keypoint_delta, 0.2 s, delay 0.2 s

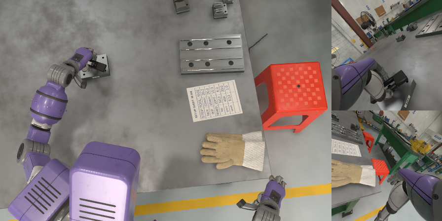R 330 1236 16, 0 100 0, 63 0 78, 96, tips 15 -12 123, 21 106 124, 4 106 125, -13 107 122. L -327 1300 532, 7 99 15, -37 16 -91, 26, tips 14 -26 124, 20 -67 125, 3 -67 125, -12 -67 121. Camera 1371, -1 97 25, 100 2 0

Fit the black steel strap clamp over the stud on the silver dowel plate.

R500500500 L501502503506497514495502486t500467487i500520493m501509497r500506498
